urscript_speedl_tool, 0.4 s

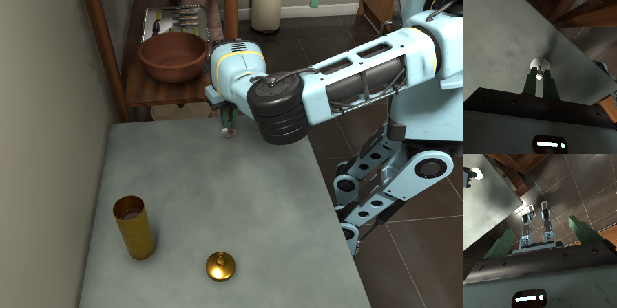R 224 395 971, 0 100 0, 27 0 96, 110. L -7 666 772, 0 100 -1, 88 0 48, 14. Base. Camera 711, 0 72 70, 100 0 0

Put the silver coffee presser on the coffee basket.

speedl(in_tool([0.000, 0.000, 0.000, 0.00, 0.00, 0.00]), a=5) # right
rq_move(0) # right
speedl(in_tool([-0.021, -0.030, -0.090, 0.00, 0.00, 0.00]), a=5) # left
rq_move(236) # left
set_base([0.000, 0.000, 0.000])
